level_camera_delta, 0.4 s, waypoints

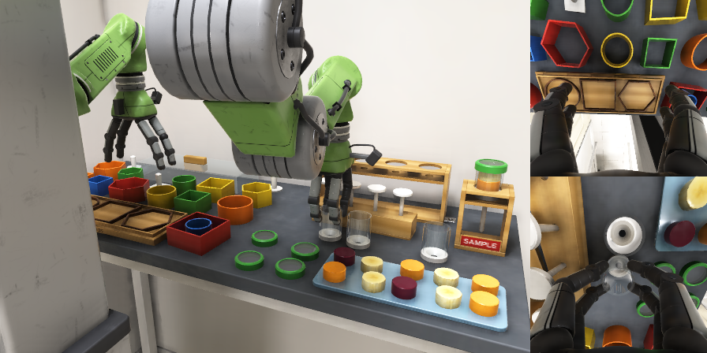R 122 334 776, 0 100 0, -44 0 -90, 25, tips 19 -21 146, 18 20 146, -18 21 146, -18 -22 146. L -282 249 907, 0 100 0, 90 0 -44, 126, tips 18 74 147, 18 -74 147, -18 -74 147, -18 74 147. Base. Camera 387, -1 31 95, 100 2 0

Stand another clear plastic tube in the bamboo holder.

R500498500500500500485t500510496i500486495m500485495r500514495 L500500500 B500500500
